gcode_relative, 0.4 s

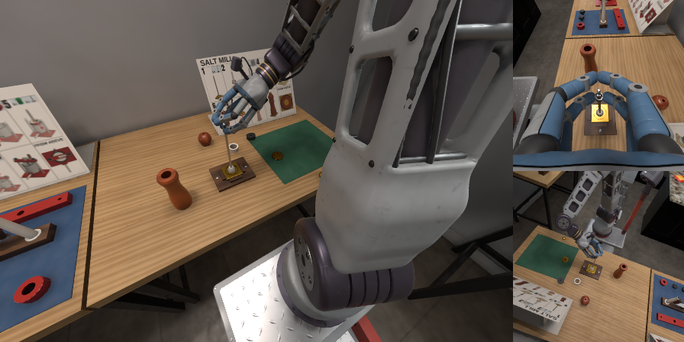R 694 44 218, 0 82 -57, 100 0 0, 0, tips 18 -7 146, 18 6 146, -18 13 147, -18 -12 147. Camera 299 153 483, 57 -31 -76, -48 -88 0

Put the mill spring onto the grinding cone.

G91 G1 X0.2 Y-0.1 Z-10.4
